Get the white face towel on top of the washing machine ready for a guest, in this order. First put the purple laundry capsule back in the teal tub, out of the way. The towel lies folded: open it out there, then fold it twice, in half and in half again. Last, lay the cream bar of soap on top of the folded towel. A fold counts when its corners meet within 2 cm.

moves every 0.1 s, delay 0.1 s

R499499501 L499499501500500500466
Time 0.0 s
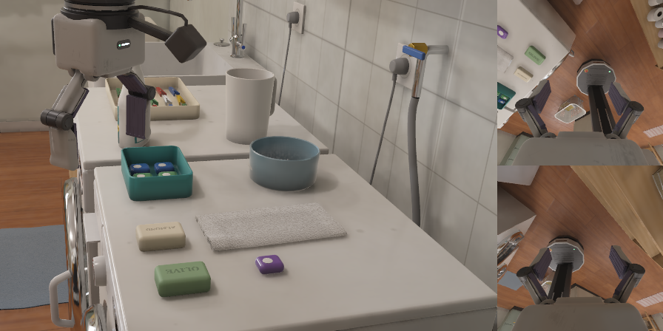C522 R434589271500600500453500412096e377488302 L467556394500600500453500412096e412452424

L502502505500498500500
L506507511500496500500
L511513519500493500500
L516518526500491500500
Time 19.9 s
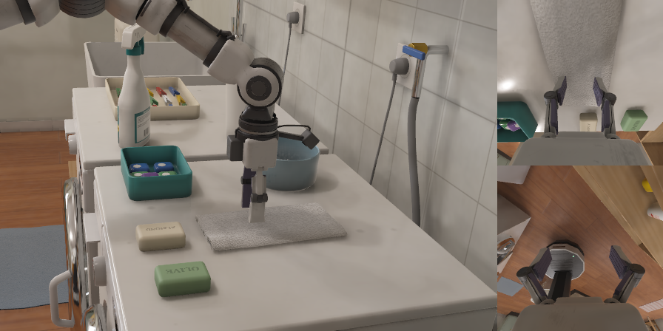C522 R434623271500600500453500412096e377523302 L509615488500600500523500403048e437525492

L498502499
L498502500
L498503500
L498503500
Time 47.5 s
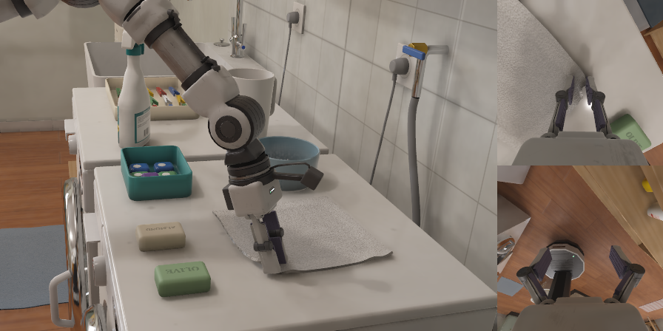C522 R434623271500600500453500412096e377523302 L517621455531594487460500408009e440520480

L498499500500500500495
L498500500500500500490
L498500499500500500495
L498500500500500500494
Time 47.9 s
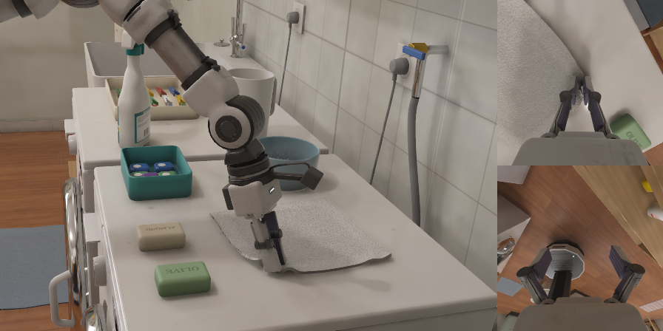C522 R434623271500600500453500412096e377523302 L517621455531594486460500408012e440520480

L498500500500500500494
L498499500
hold
hold
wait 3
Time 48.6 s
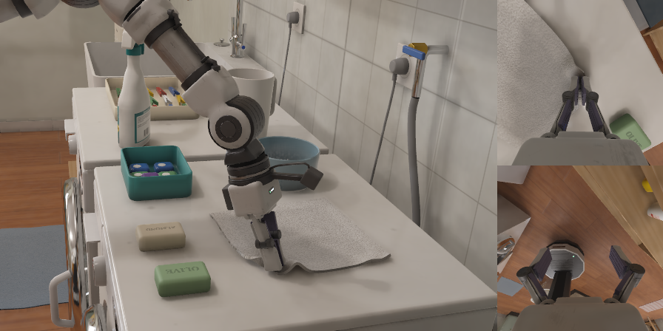C522 R434623271500600500453500412096e377523302 L517621455531594486460500408005e440520480

hold
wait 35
L498494501500495500500
L497487503500490500500
L496478506500483500500
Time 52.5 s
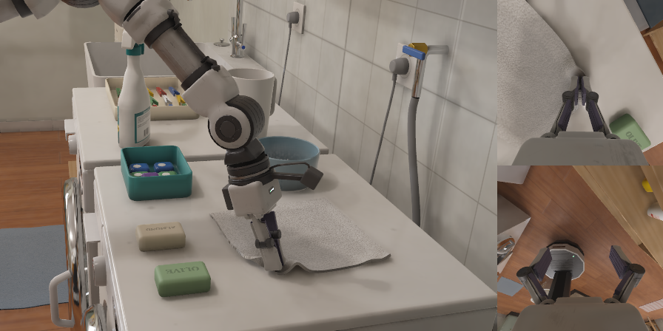C522 R434623271500600500453500412096e377523302 L517620456531594487462500408005e440520480

L495471510501477499500
L492468516501473500500
L490468522500470500500
L487472528500469500500
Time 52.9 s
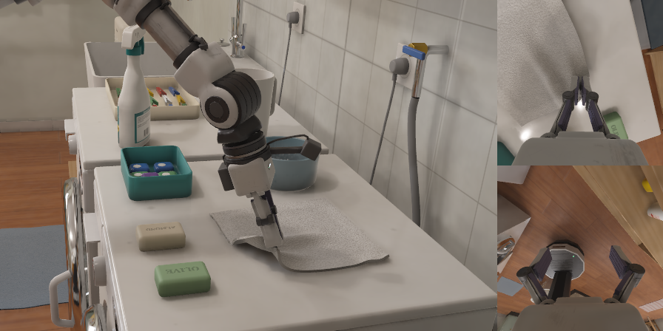C522 R434623271500600500453500412096e377523302 L516610460534594497490500401004e435514483

L485477533500469500500
L483484537500469500500
L482490539500468500500
L481499539501468501500
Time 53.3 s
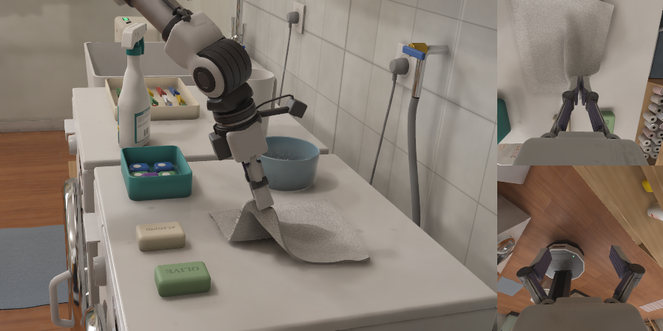C522 R434623271500600500453500412096e377523302 L511601472533594510531499405004e429511493

L481506538501469501500
L483514536501469501500
L484519533501469501500
L486523528501471501500
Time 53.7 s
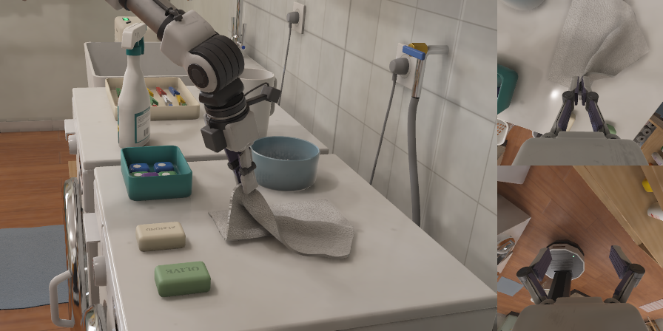C522 R434623271500600500453500412096e377523302 L505603488525594523568499427004e426515503

L488525521501474500500
L491522514500479500500
L493515509500485500500
L496507504500492500500
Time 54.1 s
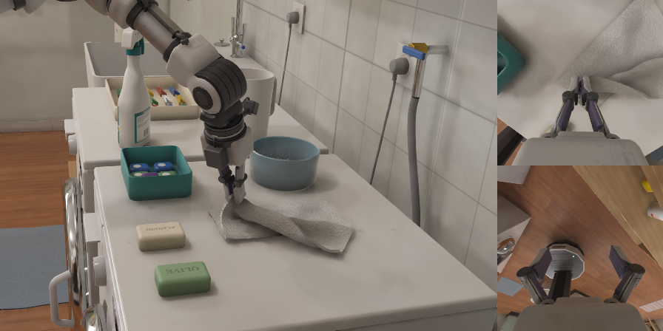C522 R434623271500600500453500412096e377523302 L501613497515594530590500456004e428521504

hold
hold
hold
L498499500500500500531
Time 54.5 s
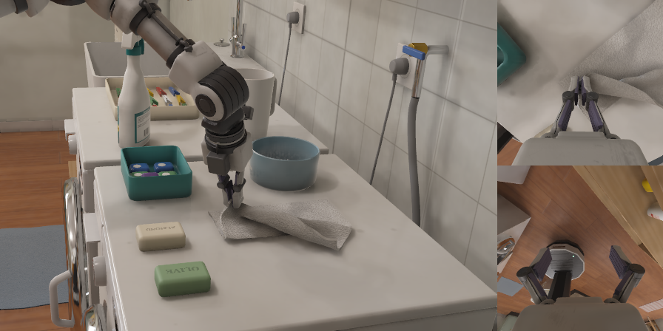C522 R434623271500600500453500412096e377523302 L500615498513594531593500462004e429522503

hold
hold
hold
hold
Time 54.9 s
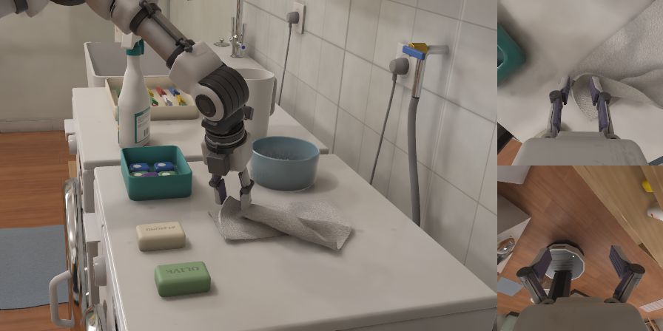C522 R434623271500600500453500412096e377523302 L500615498513594531593500462035e429522503

hold
hold
L498492504
L497485508
L495479512500503500500
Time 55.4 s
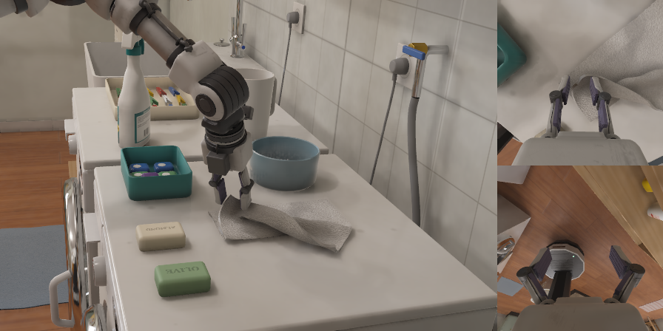C522 R434623271500600500453500412096e377523302 L500615499513594531593500462035e429522504

L492478514499508502500
L492481512497518504500
L492486510495527505500
L492489508494532506500
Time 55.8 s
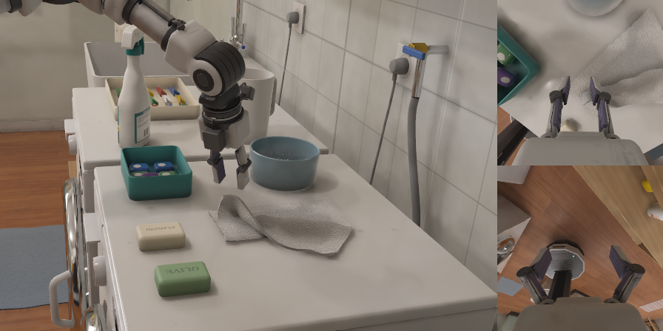C522 R434623271500600500453500412096e377523302 L499607504514595528587501452035e422524513

L492491507495532506500
L492491506495530505500
L491492506495526505500
L492493505496521504500
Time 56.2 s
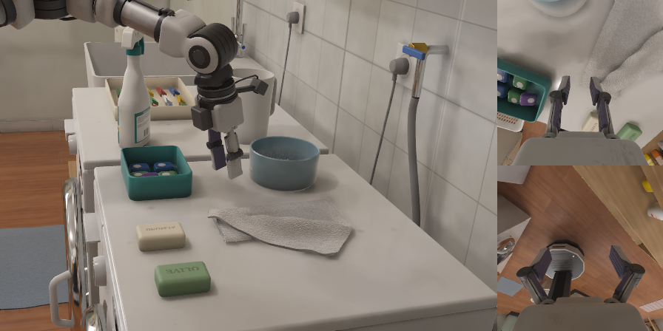C522 R434623271500600500453500412096e377524302 L496603507516598513558502419035e414533524

L493495504498516503500
L495497502499509502500
hold
L497498500
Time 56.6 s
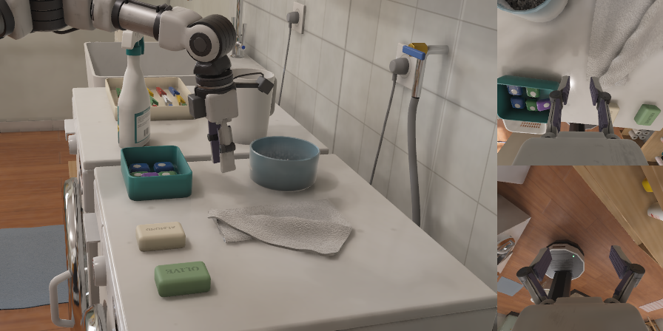C522 R434623271500600500453500412096e377524302 L495601508513599505538500407035e412538528

L497498500
hold
L500500498500500499515
L507501493501500499500
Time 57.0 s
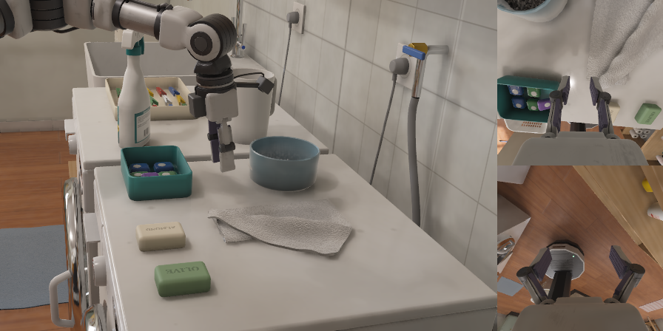C522 R434623271500600500453500412096e377524302 L495601508513599505538500407035e412538528

L515503487501500498500
L522505481502499497500
L528507477501499496500
L533508474501500495500
